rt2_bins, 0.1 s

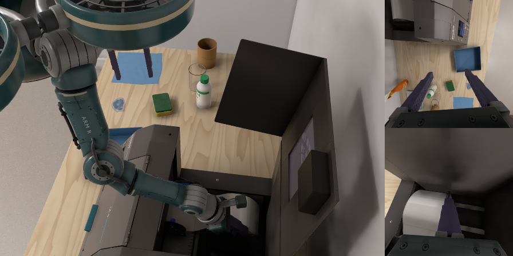R 256 -496 189, 52 -27 -81, -63 -77 -14, 0. L 239 -22 405, 2 -12 -99, -81 58 -9, 80. Camera -181 -857 1232, 39 53 -75, 80 -60 0

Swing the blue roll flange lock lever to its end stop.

0 126 129 127 128 128 128 255 128 128 128 128 128 128 0
